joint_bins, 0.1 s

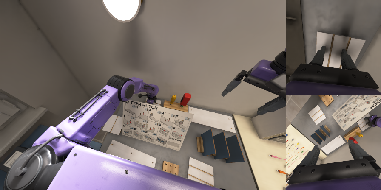R joints 155 61 60 114 79 132 -149, 379 -260 488, 0 0 -100, 50 87 0, 94. L joints 98 -15 10 56 1 -49 -53, 572 63 27, -1 0 -100, 100 -1 -1, 51. Torso joints 840. Base. Head 14 52. Camera 123 18 749, 60 15 -79, 24 -97 0

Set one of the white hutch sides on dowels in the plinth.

128 128 128 128 128 128 128 255 128 130 128 129 127 129 126 139 128 128 128 128 128 128
